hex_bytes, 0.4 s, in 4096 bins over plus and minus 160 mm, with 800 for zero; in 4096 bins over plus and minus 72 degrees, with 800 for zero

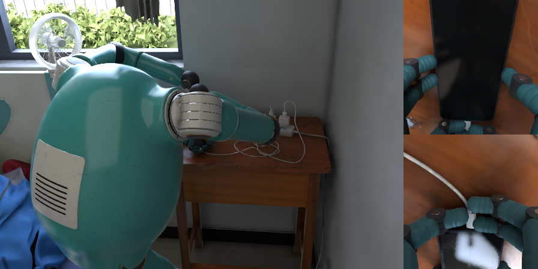R -44 839 1336, -1 100 0, -92 -1 -40, 1, tips 0 -11 129, 12 5 132, -12 9 131. L -76 824 1426, -1 100 1, 94 1 34, 70, tips 0 43 145, 12 -44 146, -12 -44 146. Base. Camera 1585, -3 50 87, 100 5 0

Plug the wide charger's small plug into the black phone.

7FC7D47F87FE804739FFF80080080080080080080080080080080080080080080090A800800800800800800800800800800800800
